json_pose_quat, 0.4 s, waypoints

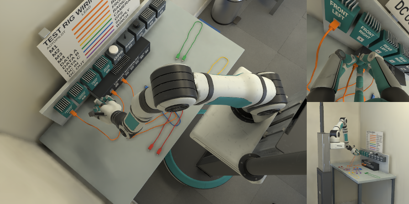R 563 313 1034, 81 -3 -58, -21 -94 -25, 8, tips 0 -12 140, 5 -2 136, 7 8 139, -3 14 141, -12 -11 141. Base. Camera 192 420 2126, 16 -24 -96, -79 -61 2
{"arm": {"position": [0.563, 0.313, 1.034], "rotation": [0.063, -0.877, 0.154, -0.451], "gripper": 0.008, "thumb": [0.000, -0.012, 0.140], "index": [0.005, -0.002, 0.136], "middle": [0.007, 0.008, 0.139], "ring": [-0.003, 0.014, 0.141], "little": [-0.012, -0.011, 0.141]}, "base": [0.000, 0.000, 0.000]}

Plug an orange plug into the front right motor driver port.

{"arm": {"position": [0.595, 0.328, 1.038], "rotation": [0.064, -0.877, 0.150, -0.451], "gripper": 0.000, "thumb": [0.000, -0.002, 0.133], "index": [-0.007, 0.003, 0.127], "middle": [-0.005, -0.007, 0.127], "ring": [0.005, -0.007, 0.125], "little": [0.008, 0.003, 0.124]}, "base": [0.000, -0.001, 0.000]}
